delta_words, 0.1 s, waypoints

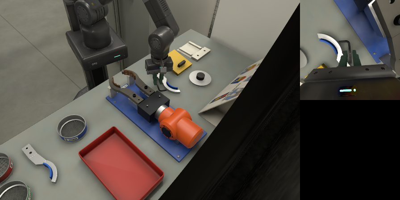R 48 693 705, 0 100 0, -98 0 -22, 16. Base. Camera 723, 1 76 65, 100 -2 0

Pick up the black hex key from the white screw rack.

R left 1 down 9
